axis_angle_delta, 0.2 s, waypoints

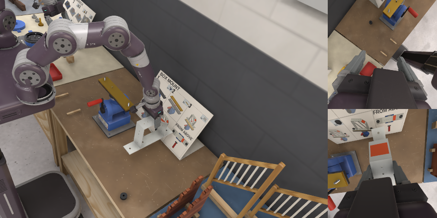R 490 -372 245, 21 0 -98, 2 -100 1, 56. L 345 250 422, 20 -38 -90, -88 -47 1, 94. Base. Camera -134 -986 1113, 55 50 -67, 77 -62 18

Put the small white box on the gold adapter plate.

right position: -0.2 0.3 0.6; rotation: 0.02 0.03 -1.00 2.0; gripper: 4.6
left position: -0.2 -0.8 -0.2
base: 0.0 0.0 0.0
